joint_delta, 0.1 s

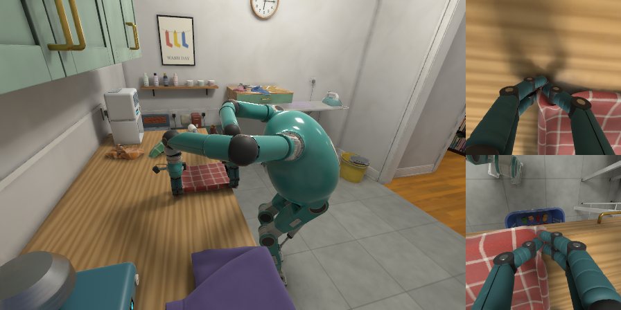R joints 138 2 -80 77 108 -71 -7, 296 281 901, -7 19 -98, -34 92 20, 0, tips 0 -9 146, 12 2 147, -12 3 148. L joints 127 89 -100 98 -74 81 -37, 520 364 899, 0 1 -100, 35 -94 0, 0, tips 0 6 146, 12 -3 147, -12 -5 147. Torso joints 374. Base. Camera 236 1059 1433, 7 -89 -44, -99 -10 3

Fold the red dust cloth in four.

R499500499500499501499500t500521489i500483491m500483491 L502495503486504507492500t500507498i500490499m500490499 B500500500
